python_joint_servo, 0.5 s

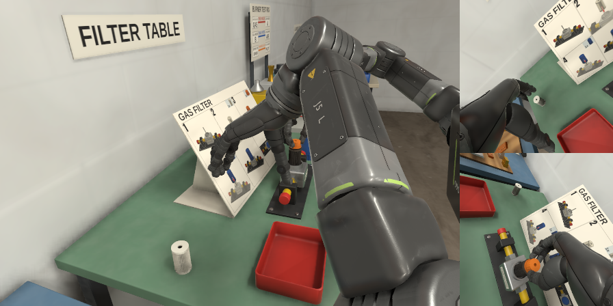R joints 132 50 -101 116 -82 61 -151, 465 -116 149, -1 -1 -100, 76 65 -1, 19, tips 14 29 124, 24 62 126, 7 63 125, -10 43 56, -22 42 50. L joints 112 51 -62 113 81 -101 53, 479 208 220, 0 0 -100, -100 9 0, 96, tips 15 12 123, 21 -106 124, 4 -106 125, -13 -107 122, -28 -104 102. Torso joints 179. Base. Camera 337 622 459, 37 -83 -42, -92 -38 -5
right.servo_j([2.304, 0.865, -1.759, 2.026, -1.433, 1.065, -2.639])
right.gripper.move(0.019)
right.move_thumb(0.014, 0.029, 0.124)
right.move_index(0.024, 0.062, 0.126)
right.move_middle(0.007, 0.063, 0.125)
right.move_ring(-0.010, 0.043, 0.056)
right.move_little(-0.022, 0.042, 0.050)
left.servo_j([1.959, 0.896, -1.089, 1.969, 1.408, -1.758, 0.924])
left.gripper.move(0.096)
left.move_thumb(0.015, 0.012, 0.123)
left.move_index(0.021, -0.106, 0.124)
left.move_middle(0.004, -0.106, 0.125)
left.move_ring(-0.013, -0.107, 0.122)
left.move_little(-0.028, -0.104, 0.102)
torso.move(0.179)
base.move(0.000, 0.000, 0.000)

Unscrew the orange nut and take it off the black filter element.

right.servo_j([2.202, 0.887, -1.660, 1.973, -1.325, 1.075, -2.922])
right.gripper.move(0.004)
right.move_thumb(0.015, 0.038, 0.121)
right.move_index(0.023, 0.057, 0.124)
right.move_middle(0.006, 0.058, 0.123)
right.move_ring(-0.010, 0.042, 0.056)
right.move_little(-0.021, 0.041, 0.051)
left.servo_j([1.959, 0.896, -1.089, 1.972, 1.408, -1.758, 0.925])
